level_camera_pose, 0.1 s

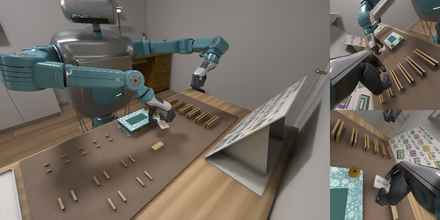R -1 373 510, 0 100 0, 99 0 11, 18, tips 17 23 106, 17 69 108, 6 43 68. L 171 288 685, 0 100 0, 70 0 72, 2, tips 18 -35 106, 18 -59 108, 6 -44 74. Base. Camera 1230, 2 52 86, 100 -4 0
R500593377500600500599500511018t500500500i500500500m500500500 L543572421500600500570500572002t500500500i500500500m500500500 B500500500

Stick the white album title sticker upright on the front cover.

R495592380500600500600500494015t500501499i501496499m500500501 Lm499500500
